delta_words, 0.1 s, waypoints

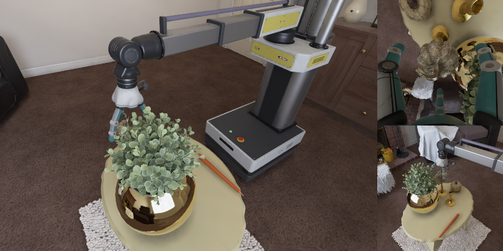R -183 456 542, -7 99 -10, 56 -4 -83, 142, tips 0 -82 146, 71 41 147, -71 41 146. Camera 1198, 3 64 77, 100 -5 0

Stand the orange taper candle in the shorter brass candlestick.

R up 30t500500500i500500500m500500500
